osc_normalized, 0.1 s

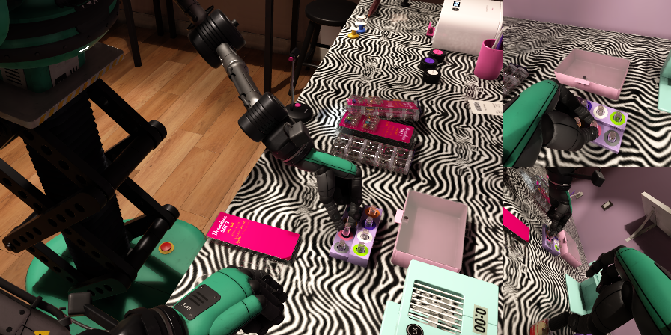R 558 -320 115, 48 32 -82, 24 85 47, 40, tips 15 9 125, 15 84 126, 6 43 74, -10 40 66, -22 40 60. L 606 -54 42, 35 -41 -84, -77 -64 -1, 0, tips 15 -38 125, 16 -58 127, 6 -44 68, -10 -42 60, -22 -40 55. Camera 658 -595 614, -28 70 -66, 93 37 0

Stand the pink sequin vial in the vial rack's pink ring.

[0.000, 0.000, 0.000, 0.000, 0.000, 0.000, 0.18, 0.000, 0.000, 0.000, 0.000, 0.000, 0.000, 0.000, 0.000, 0.000, 0.000, 0.000, 0.000, 0.000, 0.000, 0.000, 0.001, -0.001, -0.002, 0.000, 0.000, 0.000, 1.00, 0.000, 0.000, 0.000, 0.000, 0.000, 0.000, 0.000, 0.000, 0.000, 0.000, 0.000, 0.000, 0.000, 0.000, 0.000]
